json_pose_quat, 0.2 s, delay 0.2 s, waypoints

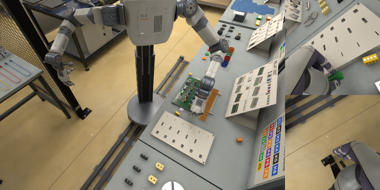R 62 -582 101, -66 24 -71, 67 -24 -71, 96, tips 15 -12 123, 21 106 124, 4 106 125, -13 107 122, -28 104 102. L 515 194 56, 0 0 -100, -80 60 0, 2, tips 15 -34 124, 16 -58 125, 7 -44 64, -10 -41 57, -21 -40 52. Base. Camera 984 -191 910, -62 9 -78, 17 99 -2
{"right": {"position": [0.062, -0.582, 0.101], "rotation": [0.313, -0.757, -0.531, 0.218], "gripper": 0.096, "thumb": [0.015, -0.012, 0.123], "index": [0.021, 0.106, 0.124], "middle": [0.004, 0.106, 0.125], "ring": [-0.013, 0.107, 0.122], "little": [-0.028, 0.104, 0.102]}, "left": {"position": [0.515, 0.194, 0.056], "rotation": [0.001, -0.445, 0.895, 0.000], "gripper": 0.002, "thumb": [0.015, -0.034, 0.124], "index": [0.016, -0.058, 0.125], "middle": [0.007, -0.044, 0.064], "ring": [-0.010, -0.041, 0.057], "little": [-0.021, -0.040, 0.052]}, "base": [0.000, 0.000, 0.000]}

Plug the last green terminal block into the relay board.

{"right": {"position": [0.063, -0.582, 0.101], "rotation": [0.313, -0.756, -0.532, 0.216]}, "left": {"position": [0.486, 0.199, 0.096], "rotation": [0.003, -0.360, 0.933, -0.004], "gripper": 0.000, "thumb": [0.016, -0.047, 0.120], "index": [0.018, -0.044, 0.121], "middle": [0.007, -0.045, 0.063], "ring": [-0.010, -0.044, 0.055], "little": [-0.021, -0.042, 0.051]}}
